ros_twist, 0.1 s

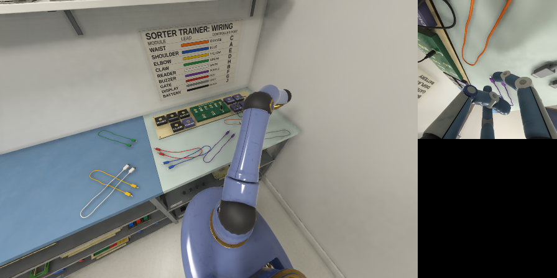R 483 -349 61, 37 51 -77, -90 41 -16, 28, tips 0 28 102, 17 10 146, -16 10 146. Base. Camera 9 117 654, 57 -28 -77, -44 -90 0

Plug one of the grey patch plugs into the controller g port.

twist: {linear: {x: -0.129, y: -0.061, z: -0.023}, angular: {x: -0.37, y: -0.71, z: 1.36}}
gripper: {position: 0.028}
thumb: {thumb_x: 0.000, thumb_y: 0.000, thumb_z: 0.000}
index: {index_x: 0.000, index_y: 0.000, index_z: 0.000}
middle: {middle_x: 0.000, middle_y: 0.000, middle_z: 0.000}
cmd_vel: {linear: {x: 0.000, y: 0.000}, angular: {z: 0.00}}
